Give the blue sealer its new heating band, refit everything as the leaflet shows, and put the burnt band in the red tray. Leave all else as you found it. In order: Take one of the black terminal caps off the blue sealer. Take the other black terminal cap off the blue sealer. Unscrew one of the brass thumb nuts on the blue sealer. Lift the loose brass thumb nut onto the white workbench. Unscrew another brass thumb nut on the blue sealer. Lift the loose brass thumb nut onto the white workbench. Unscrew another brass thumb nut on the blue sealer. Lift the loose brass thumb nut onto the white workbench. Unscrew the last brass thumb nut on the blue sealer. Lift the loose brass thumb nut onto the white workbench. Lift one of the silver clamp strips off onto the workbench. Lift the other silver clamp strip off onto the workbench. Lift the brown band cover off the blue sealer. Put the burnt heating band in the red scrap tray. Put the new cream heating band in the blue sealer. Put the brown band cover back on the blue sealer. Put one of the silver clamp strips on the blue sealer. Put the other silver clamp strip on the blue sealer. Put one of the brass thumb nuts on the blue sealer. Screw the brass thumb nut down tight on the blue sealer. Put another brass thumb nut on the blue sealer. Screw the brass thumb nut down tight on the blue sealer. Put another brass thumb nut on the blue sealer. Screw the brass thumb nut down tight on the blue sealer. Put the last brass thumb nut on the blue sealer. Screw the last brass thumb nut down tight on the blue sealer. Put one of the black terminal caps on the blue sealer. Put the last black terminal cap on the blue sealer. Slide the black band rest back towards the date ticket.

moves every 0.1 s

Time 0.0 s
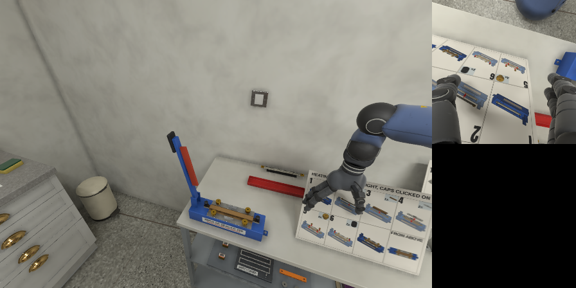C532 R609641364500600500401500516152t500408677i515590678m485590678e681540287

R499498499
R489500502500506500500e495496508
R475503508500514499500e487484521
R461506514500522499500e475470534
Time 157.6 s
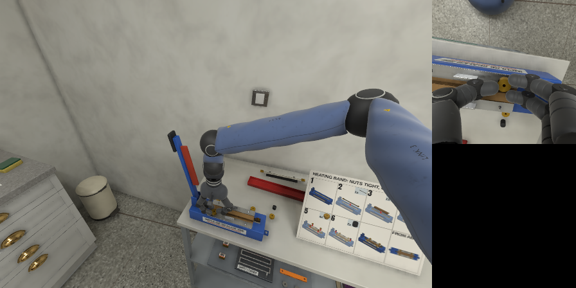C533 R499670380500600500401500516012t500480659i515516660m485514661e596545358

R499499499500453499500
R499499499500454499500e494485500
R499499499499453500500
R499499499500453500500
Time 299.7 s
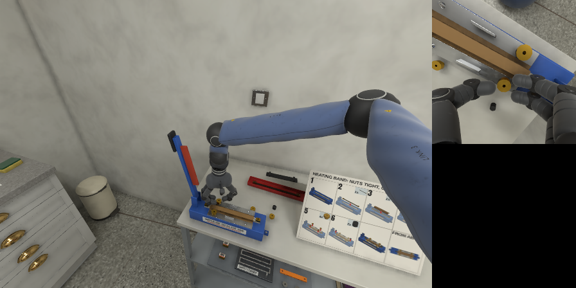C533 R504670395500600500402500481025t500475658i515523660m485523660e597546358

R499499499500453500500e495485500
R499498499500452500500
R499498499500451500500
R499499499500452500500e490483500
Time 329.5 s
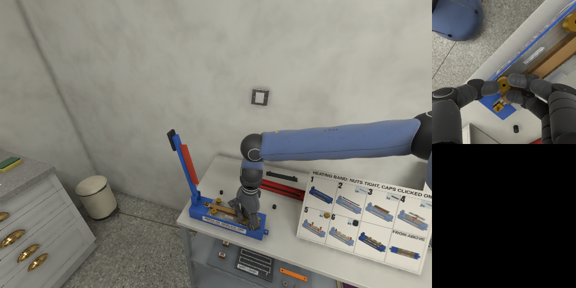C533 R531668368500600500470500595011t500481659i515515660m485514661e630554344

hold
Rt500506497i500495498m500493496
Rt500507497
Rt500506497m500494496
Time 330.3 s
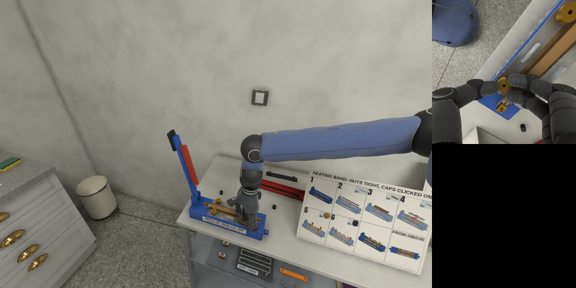C533 R531669368500600500470500595014t500479659i515516660m485515660e630551344

R499499499500472500500t500495500i500505500m500505500
R500499499500460500500i500507500m500508500e500493499
R499498499500454499500i500505500
R499498499500453499500
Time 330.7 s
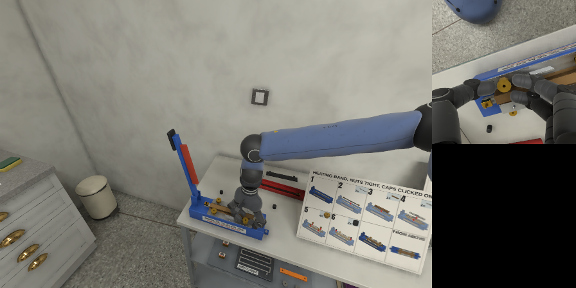C533 R531668368500600500426500568024t500475659i515522660m485522660e629547344

R499499499499453500500e499491500
R499499500499453500500
R499498500500453500500
R499499499500453500500e498491500
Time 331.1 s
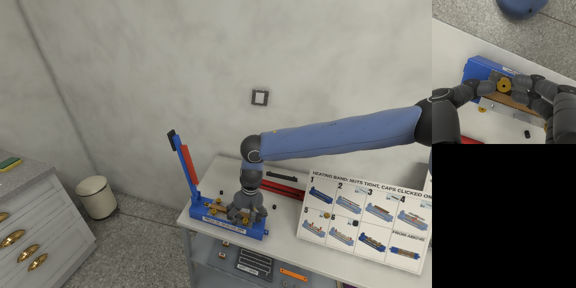C533 R531669368500600500400500492026t500475659i515523660m485523660e628544345

R499498499500453500500
R499498499500453500500
R499499499500453500500t500501500e497490500
R499499500500453500500
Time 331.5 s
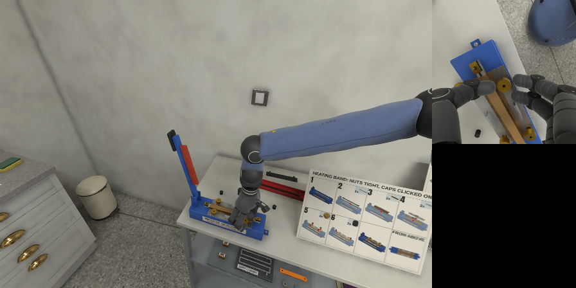C533 R531669368500600500432500427026t500475659i515523660m485523660e626539345

R499499500500453500500
R499498499500453500500e496490500
R499498499500453500500
R499499499500454500500
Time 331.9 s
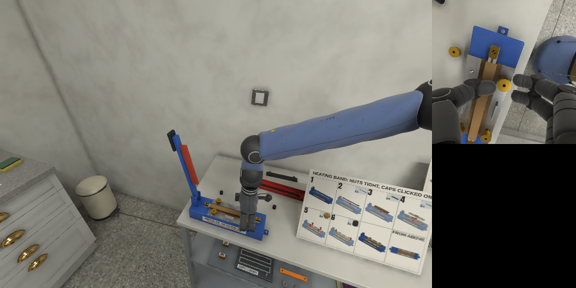C533 R531669368500600500498500400025t500476659i515523660m485523660e624534345

R499499499500454499500e495490501
R499499499500453500500
R499498499500453500500e497488499
R500499499500453500500
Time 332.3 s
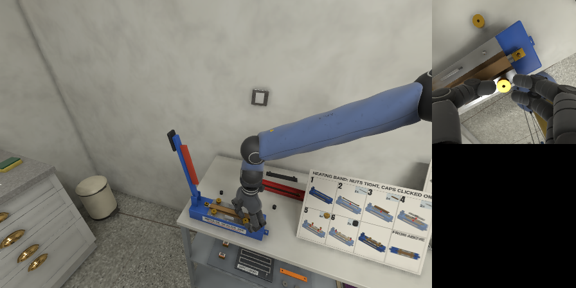C533 R531669368500600500565500424025t500476659i515523660m485523660e621529345

R498498499500453500500
R499499499500454500500e494488500
R499498500500453500500
R499498499500453500500
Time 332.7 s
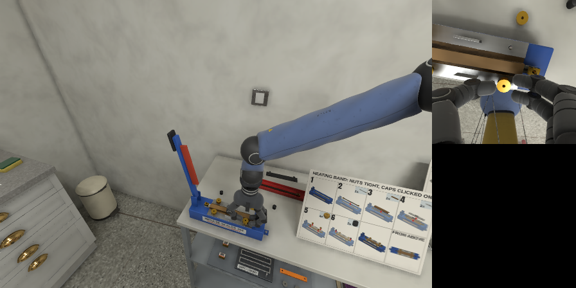C533 R531669368500600500599500487025t500476659i515523660m485523660e618523346

R499499499500453500500
R499499499500453500500e492488500
R499499500500453499500
R499498500500453499500
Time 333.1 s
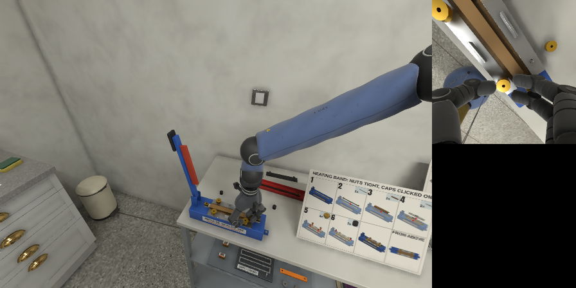C533 R531669368500600500583499556025t500476659i515523660m485523660e614517346

R499498499500453500500
R499499499499456500500e494488499
R500499499500474500500
R499498500500492500500
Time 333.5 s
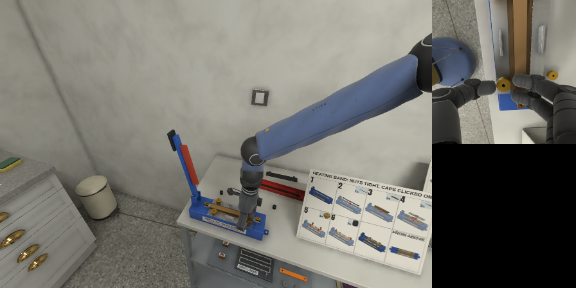C533 R531669368500600500545500589025t500476659i515523660m485523660e611512346

R499499499
hold
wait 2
Rt500505500i500495500m500494500
hold
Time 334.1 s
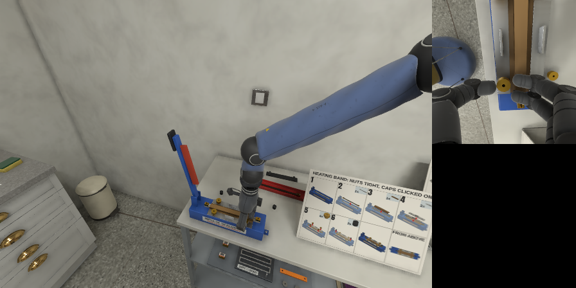C533 R531669368500600500545500589025t500476659i515523660m485523660e611513346

Ri500495500
Rt500498500i500495500m500494500
Ri500495500m500494500
Ri500495500m500494500
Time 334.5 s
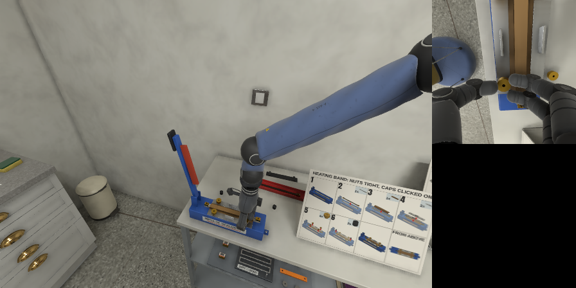C533 R531669368500600500545500589015t500478659i515516660m485515661e611513346

Ri500494500m500494500
Ri500495500m500499500
Rt500503499i500499499m500499499
Rt500505498i500498497m500497497
Rt500507497i500496497m500495497
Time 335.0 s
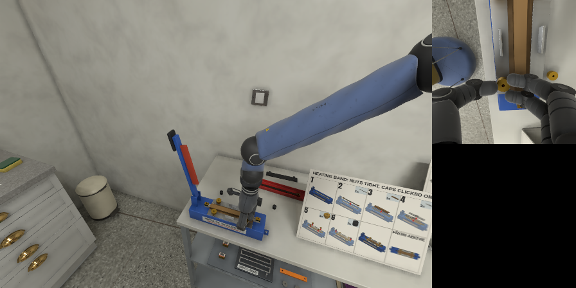C533 R531669368500600500545500589012t500479658i515514661m485513661e611513346

Ri500495497m500494497
R499499499500511500500t500505498i500495497m500495497
R499499499500531500500
R499499499501544500500m500494497e511513500
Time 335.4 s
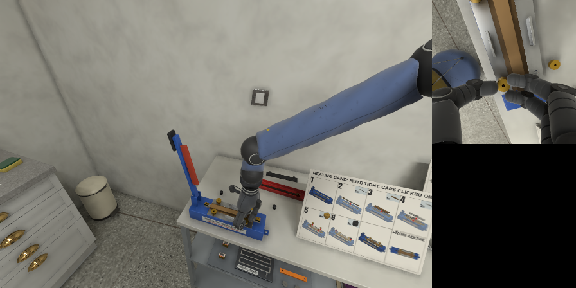C533 R531669368500600500571500571012t500479658i515514661m485513661e613515346

R499499499501547500500t500506497i500494497
R498499499500548500500t500507496m500493496
R498499499500547500500e510513500
R498499500501546500500
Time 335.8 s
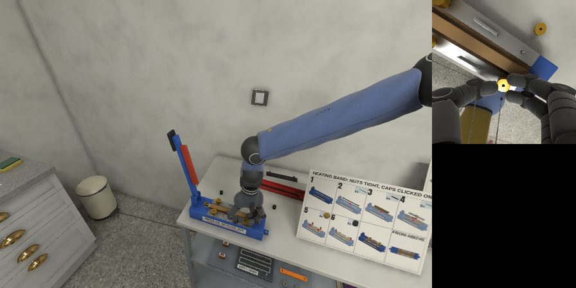C533 R531669368500600500600500505012t500479658i515514661m485513661e616520346

R498499500501547500500
R498499500500548500500e508514500
R498499500500548500500
R498499500500547500500
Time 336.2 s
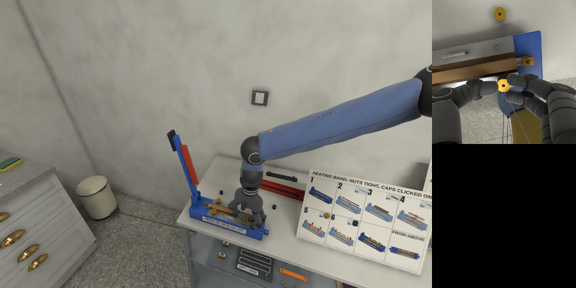C533 R531669368500600500578500437012t500479658i515514661m485513661e620526346

R499499500500547500500e508513499
R499499500501546500500
R499499500501546500500
R499499500500546500500e507511499
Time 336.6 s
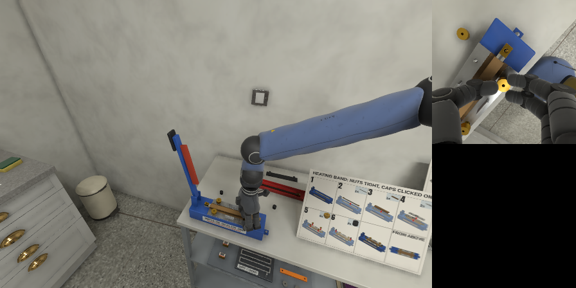C533 R531669368500600500516500401012t500479658i515514661m485513661e623532345

R499499500500546500500
R499499500500545500500
R499499500500546500500e507514499
R500499500500546500500
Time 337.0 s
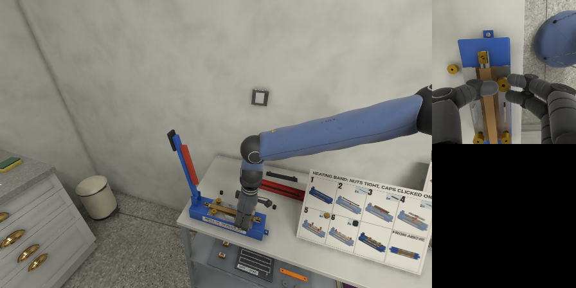C533 R531669368500600500448500414012t500479658i515514661m485513661e625537345

R500499500501546500500e504512499
R500499500501547499500
R500499500500546500500e504510499
R500499499500546500500
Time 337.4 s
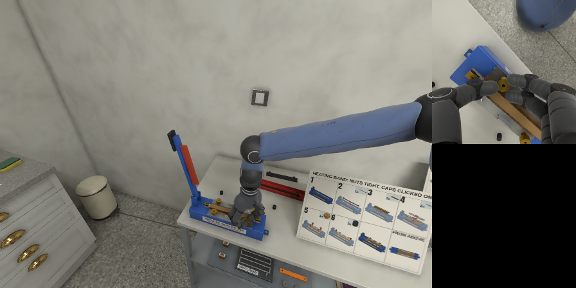C533 R531669368500600500405500470012t500479658i515514661m485513661e627542345

R500499499500547500500
R500499499500546500500e505510498
R500499499501546500500
R500499499501546500500
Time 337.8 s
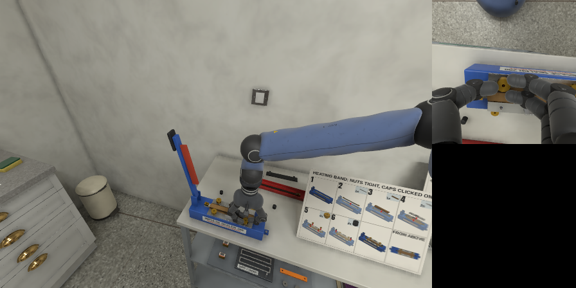C533 R531668368500600501408500540012t500479658i515514661m485513661e628545344

R500499498500546500500e503510499
R500499498500546500500
R499499498500546500500
R499499498500546500500e504510498
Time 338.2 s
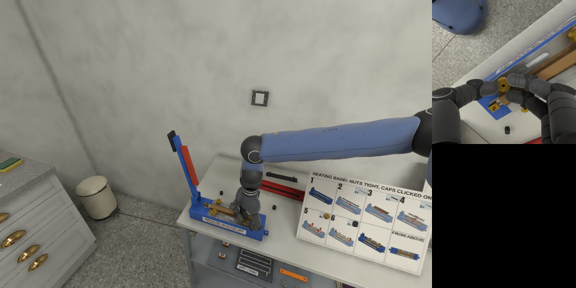C533 R531669368500600500457500590011t500480658i515514661m485513661e630551344

R499499498500533500500
R499499498500514500500
hold
R499499498500500499500
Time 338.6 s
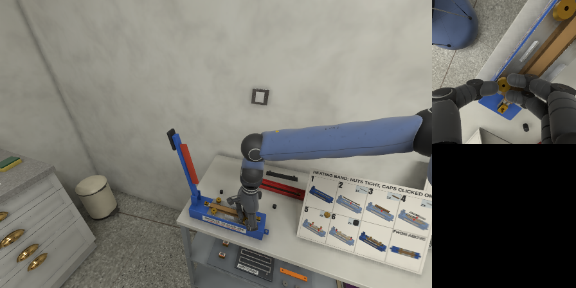C533 R531668368500600500478500598011t500480658i515514661m485513661e630551344

hold
Rt500506497
R499499498500499500500t500503498i500497498m500496498
R499499498500498500500t500499500i500501500m500501500e499492500
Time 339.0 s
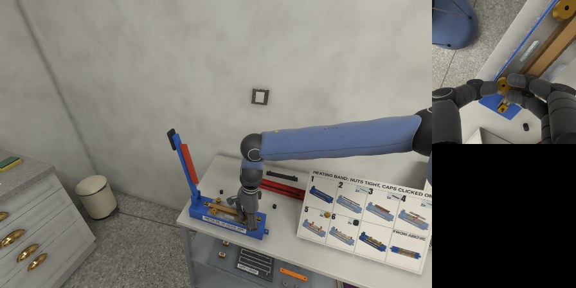C533 R531668368500600500478500597012t500480658i515514661m485514661e630550344

R499499498500493500500t500498500i500502500m500502500e498483500
R499499499500487500500t500496500i500503500m500503500e498484500
R499499499500476500500t500495500i500504500m500504500
R499498500500463500500t500495500i500508500m500509500e498491500
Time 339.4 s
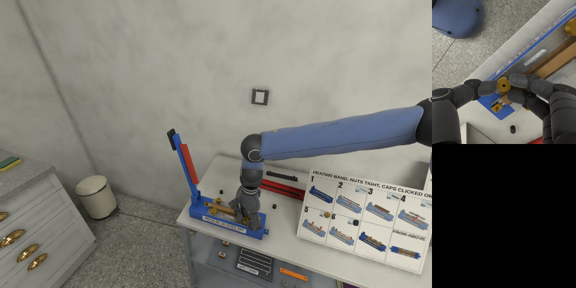C533 R531668368500600501457500590018t500476658i515517661m485516661e628544345

R499500499499455500500t500499500
R499498499500453500500i500504499m500505499
R499498499500453500500e497490500
R499498500500453499500
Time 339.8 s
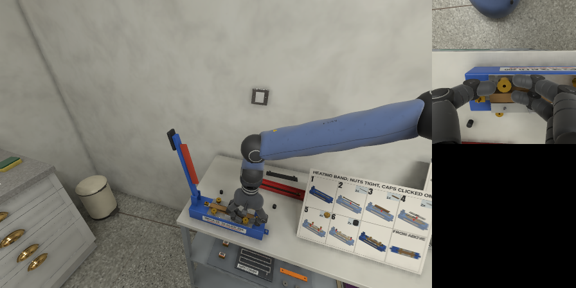C533 R531668368500600500405500532025t500475658i515523660m485523660e626540345

R499499500500453499500e495489501
R499499499500453500500
R499498499500453500500
R499499499500454500500
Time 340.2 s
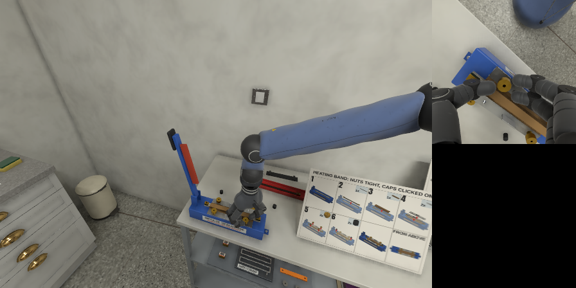C533 R531668368500600500408500461025t500475658i515523660m485523660e625535345

R499499499500457500500e499501500
R499498499500458499500
R499499499500456500500
R499499499500455500500e495491500
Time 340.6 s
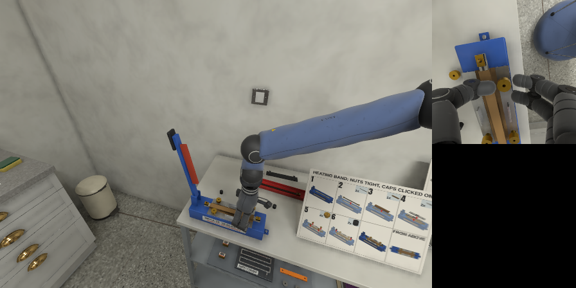C533 R531668368500600500453500412025t500475658i515523660m485523660e624533345

R499499499500454499500
R498498500500453500500
R499498500499453500500e497488499
R500499499500453500500
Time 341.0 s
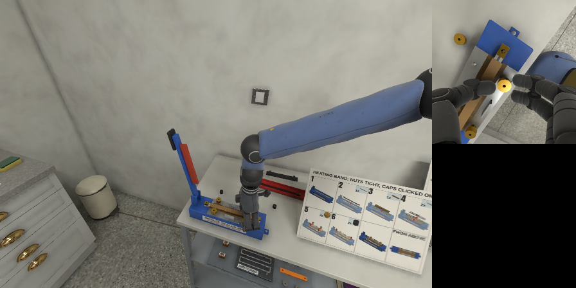C533 R531668368500600500524500403025t500475658i515523660m485523660e621527345

R499499499500453500500
R499498499500453500500e493489500
R499498499500453499500
R499499499500453500500
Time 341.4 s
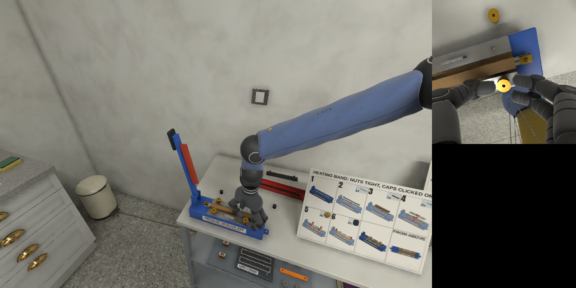C533 R531668368500600500583500444025t500475658i515523660m485523660e617522346

R499499500500453500500e493490500
R499499500500453500500
R499498499500453500500
R499498499500453500500e492488499
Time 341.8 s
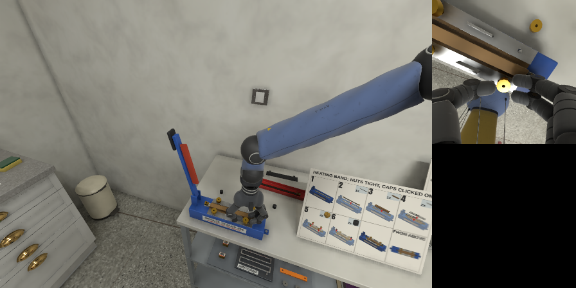C533 R531668368500600500599500513025t500475658i515523660m485523660e614517345

R499499499500453500500
R499499499500453500500
R499498499500453500500e490488500
R500498500500453499500
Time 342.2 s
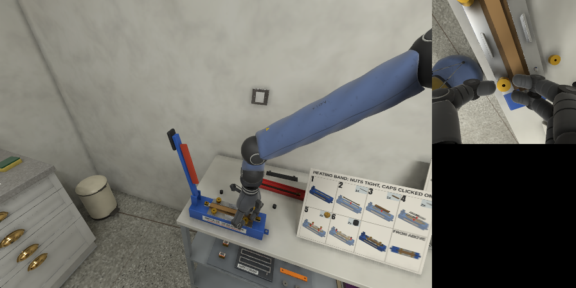C533 R531668368500600500564500576025t500475658i515523660m485523660e610510345

R499498500500463499500
R499499499500482500500
hold
R499499499500500500500
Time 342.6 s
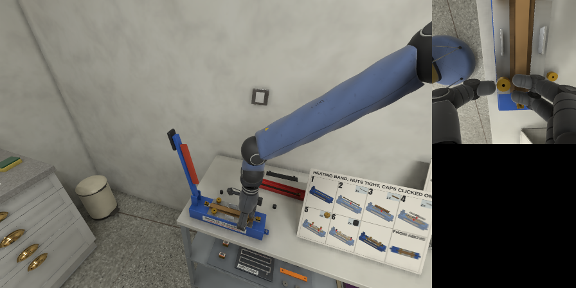C533 R531668368500600500543500590025t500475658i515523660m485523660e607508345

hold
Rt500506500i500495500m500495500
hold
Rm500495500
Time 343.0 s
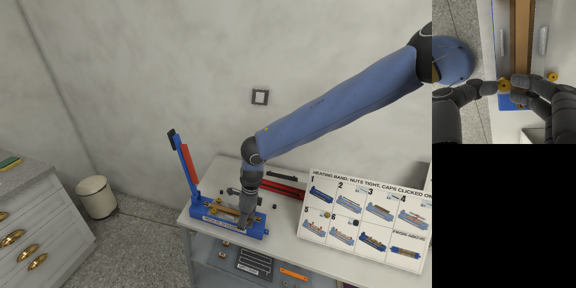C533 R531668368500600500543500590018t500479658i515520660m485520660e607508345

Rt500499500i500495500m500495500
Rt500498500i500495500m500495500
Ri500495500m500495500
Ri500495500m500495500
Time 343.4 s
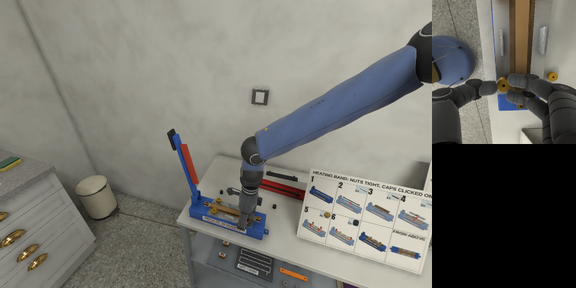C533 R531668368500600500543500590013t500478658i515514660m485514660e607508345

Ri500500501m500495500
R499499499t500502500i500499500m500500499
Rt500504499i500498499m500499499
Rt500506497i500496497m500497497
Rt500506497i500495497m500496498
R499499499500509500500t500507497i500493497m500494498
R499499499500529500500i500494497m500495498
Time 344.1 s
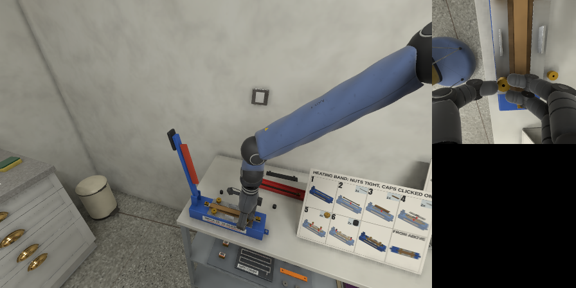C533 R531668368500600500549500587012t500479659i515514660m485513660e608508345

R499499499500544500500e509514501
R499499499500548500500m500494497
R498499499500548500500t500508496i500493496
R499499500501548500500m500493497e509516501
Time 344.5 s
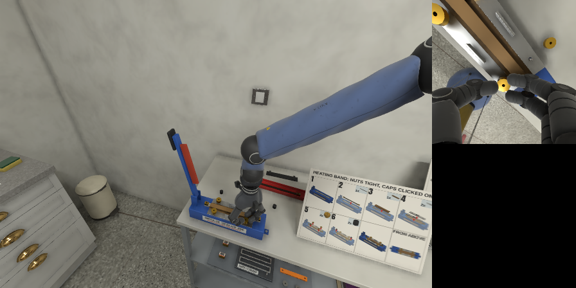C533 R531668368500600500594500535012t500479659i515514661m485513660e613514345

R499499500501548500500i500492496
R498499500500548500500e510513500
R499499500500548500500
R499499500501548500500
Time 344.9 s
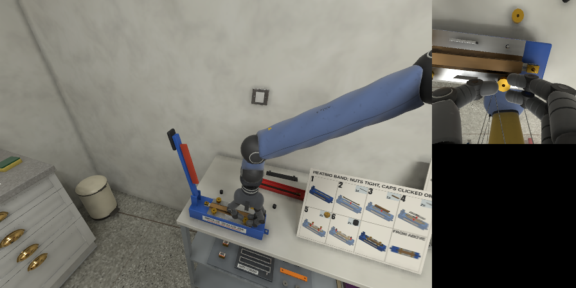C533 R531668368500600500592500462012t500479659i515514661m485513660e617520346

R499499500501547500500e508514500
R499500500500547500500
R499500500500546500500
R499500500500546500500e506513500
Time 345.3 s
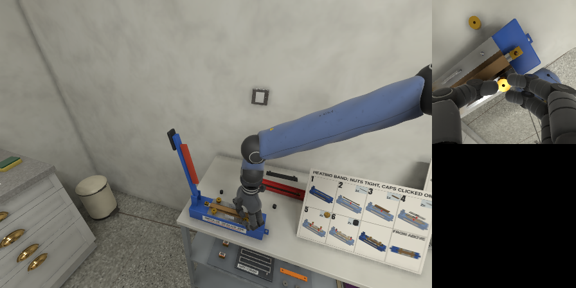C533 R531668368500600500544500410012t500479659i515514661m485513660e620526345

R499500500500546500500
R499500500500546500500
R499500500500546500500e505514500
R500500500500546500500
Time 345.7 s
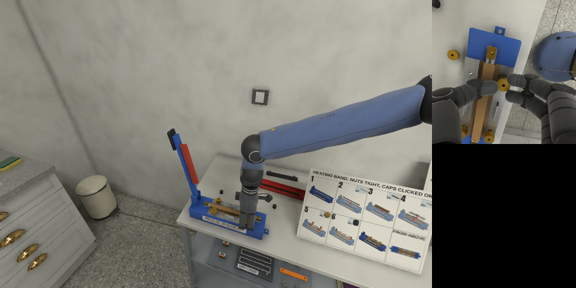C533 R531668368500600500474500403012t500479659i515514661m485513660e623531345

R500500500500546499500e505512500
R500500500500547499500
R500500500501546500500e505512499
R500500499501546500500
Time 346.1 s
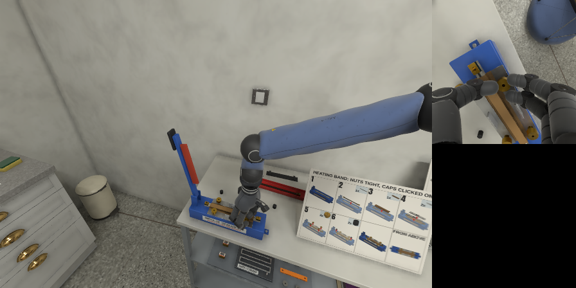C533 R531668368500600500417500444012t500480659i515514661m485513661e625535345

R500500499500547500500
R500500499500546500500e505512499
R500500499500546500500
R500500499500546500500
